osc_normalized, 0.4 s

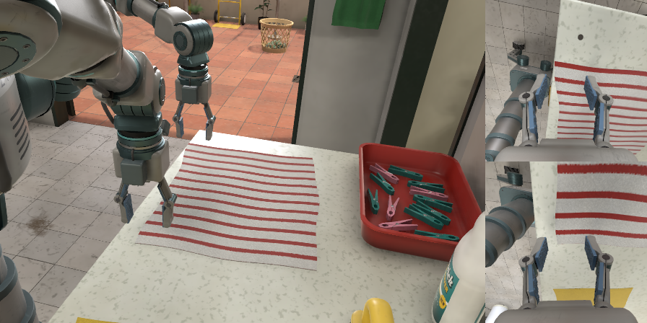R 249 146 44, 0 0 -100, 98 22 0, 56. L 191 461 42, 0 0 -100, 98 21 0, 56. Camera 544 -302 463, -25 82 -51, 95 32 5

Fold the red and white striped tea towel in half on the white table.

[-0.004, 0.000, -0.025, -0.001, -0.005, -0.030, -0.17, -0.003, -0.002, -0.014, -0.007, 0.003, -0.035, -0.17]
